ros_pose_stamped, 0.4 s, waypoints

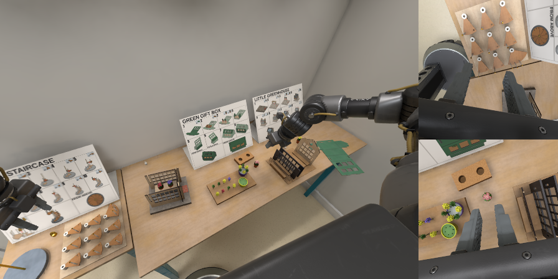R 521 -490 214, 37 2 -93, 4 -100 -1, 20. L 461 381 295, 0 0 -100, 92 -38 0, 44. Base. Head -20 46. Camera 126 -29 795, 66 -24 -72, -35 -94 0
right_pose: {position: {x: 0.5208, y: -0.4896, z: 0.2144}, orientation: {x: -0.982, y: -0.018, z: -0.188, w: 0.007}}
right_gripper: {position: 0.0197}
left_pose: {position: {x: 0.4608, y: 0.3813, z: 0.2947}, orientation: {x: 0.831, y: 0.557, z: -0.001, w: 0.001}}
left_gripper: {position: 0.0443}
base: {forward: 0.0000, left: 0.0000, turn_left: 0.000}
head: {pan: -0.355, tilt: 0.797}

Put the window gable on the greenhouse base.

right_pose: {position: {x: 0.5085, y: -0.6422, z: 0.2171}, orientation: {x: -0.981, y: -0.041, z: -0.189, w: 0.007}}
left_pose: {position: {x: 0.4607, y: 0.3820, z: 0.2944}, orientation: {x: 0.831, y: 0.557, z: -0.001, w: 0.001}}
